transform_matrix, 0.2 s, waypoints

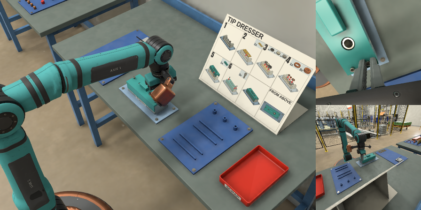R 606 -202 75, 0 0 -100, 85 -53 1, 9. Camera -177 -740 1018, 56 40 -72, 52 -85 -7
matrix: 0.528 0.849 0.005 0.606 0.849 -0.528 -0.002 -0.202 0.000 0.005 -1.000 0.075; gripper: 0.009

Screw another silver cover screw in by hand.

matrix: 0.779 0.626 -0.001 0.606 0.626 -0.779 0.000 -0.202 0.000 0.000 -1.000 0.074; gripper: 0.000
